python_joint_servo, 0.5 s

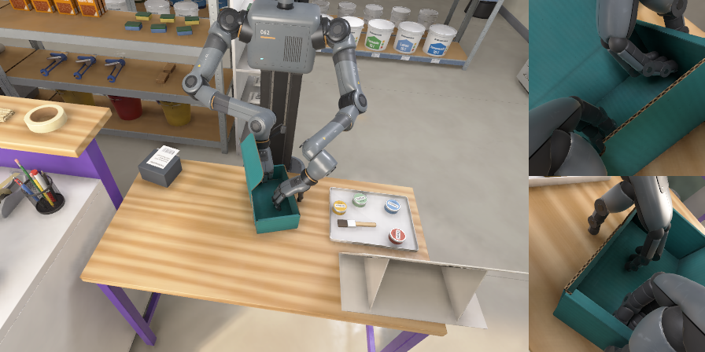R joints 45 31 -63 100 37 -77 54, 535 -1 838, -26 -8 -96, 92 29 -27, 5, tips 16 37 121, 25 58 122, 6 60 122, -14 60 120. L joints 42 27 -34 71 69 -68 -46, 639 101 820, 0 3 -100, -29 96 3, 66, tips 17 -5 123, 27 -88 125, 6 -88 125, -16 -88 121. Torso joints 672. Base. Camera 1391 76 1752, -68 -6 -73, -13 99 3
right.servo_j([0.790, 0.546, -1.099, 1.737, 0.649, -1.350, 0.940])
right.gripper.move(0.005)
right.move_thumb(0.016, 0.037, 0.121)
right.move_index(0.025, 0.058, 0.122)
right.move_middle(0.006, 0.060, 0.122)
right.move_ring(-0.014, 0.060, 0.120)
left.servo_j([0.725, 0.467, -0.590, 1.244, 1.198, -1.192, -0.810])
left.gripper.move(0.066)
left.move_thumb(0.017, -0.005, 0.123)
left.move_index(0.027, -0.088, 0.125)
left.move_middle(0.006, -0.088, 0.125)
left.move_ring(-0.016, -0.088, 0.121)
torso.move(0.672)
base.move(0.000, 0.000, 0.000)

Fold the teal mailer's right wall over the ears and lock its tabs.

right.servo_j([0.793, 0.531, -1.106, 1.699, 0.659, -1.336, 0.921])
right.gripper.move(0.000)
right.move_thumb(0.020, 0.063, 0.110)
right.move_index(0.024, 0.043, 0.117)
right.move_middle(0.006, 0.055, 0.121)
right.move_ring(-0.014, 0.059, 0.119)
left.servo_j([0.737, 0.457, -0.598, 1.211, 1.202, -1.196, -0.822])
left.move_thumb(0.017, -0.006, 0.123)
left.move_index(0.027, -0.089, 0.125)
base.move(0.000, 0.000, 0.001)
